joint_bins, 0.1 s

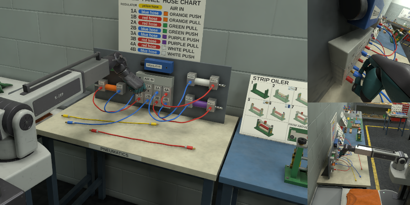R joints -5 95 176 -30 -73 91, 803 -19 113, 30 16 -94, 25 -97 -9, 0, tips 19 36 104, 19 59 103, 7 32 69, -7 28 63, -17 31 56. Torso joints 574. Base. Camera -531 -907 719, 80 47 -38, 52 -85 4

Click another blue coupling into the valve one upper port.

128 128 128 128 128 128 0 128 128 128 128 128 128 128 128 128 128 128 128 128 128 128 128 128 128 128
